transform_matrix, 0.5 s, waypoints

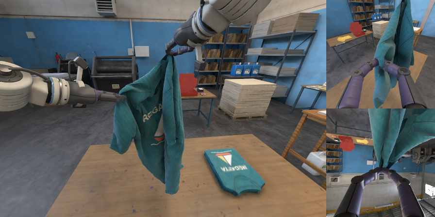R 527 -152 809, 93 13 -34, -13 99 0, 0, tips 0 -6 147, 0 8 148. L 511 33 674, 59 -74 -33, -78 -62 0, 0, tips 0 6 147, 0 -9 148. Base. Head -13 24. Camera 106 -20 805, 89 -20 -41, -22 -98 0
right matrix: -0.336 -0.135 0.932 0.527 -0.042 0.991 0.128 -0.152 -0.941 0.004 -0.338 0.809; gripper: 0.000; thumb: 0.000 -0.006 0.147; index: 0.000 0.008 0.148
left matrix: 0.205 -0.785 0.585 0.511 -0.257 -0.620 -0.741 0.033 0.944 0.002 -0.329 0.674; gripper: 0.000; thumb: 0.000 0.006 0.147; index: 0.000 -0.009 0.148
base: 0.000 0.000 0.000
head: -0.222 0.417

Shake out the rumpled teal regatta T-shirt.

right matrix: -0.338 -0.135 0.931 0.521 -0.041 0.991 0.128 -0.167 -0.940 0.005 -0.341 0.804; thumb: 0.000 0.022 0.130; index: 0.000 -0.030 0.122
left matrix: 0.271 -0.772 0.574 0.511 -0.324 -0.635 -0.701 0.061 0.906 0.004 -0.423 0.737; thumb: 0.000 -0.021 0.130; index: 0.000 0.029 0.122
head: -0.222 0.419
